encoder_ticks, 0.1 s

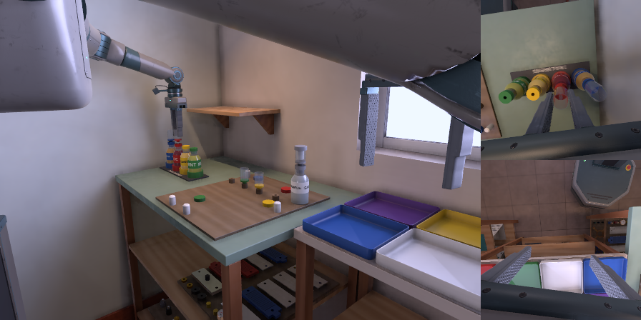R joints 54 51 -47 114 -105 111 -128, 541 -324 252, 0 0 -100, 0 100 0, 128. L joints 94 83 -115 71 97 -71 0, 464 763 179, 0 0 -100, -22 98 0, 32. Torso joints 838. Base. Camera 133 -619 374, 41 88 -23, 90 -43 -3
2662,2626,1515,3347,848,3307,592,128,3120,2987,745,2859,3153,1243,2047,32,838,0,0,2048

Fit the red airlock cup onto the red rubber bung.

2662,2626,1515,3347,848,3307,592,128,3107,2982,742,2854,3160,1258,2046,27,838,0,0,2048
